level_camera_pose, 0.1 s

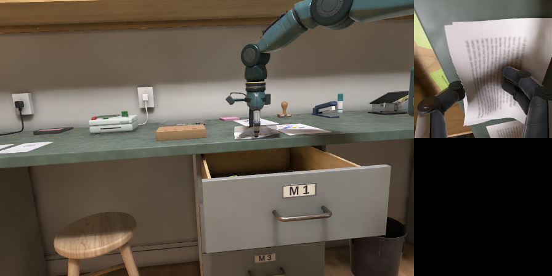R 144 137 790, -1 100 5, 9 -5 100, 34, tips 0 -19 121, 10 30 123, -10 29 123. Camera 336, -1 18 98, 100 5 0
R536534448499600505509495600034t500500500i500500500m500500500

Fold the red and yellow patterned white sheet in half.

R537535448490599508509493599038t500498502m500502500
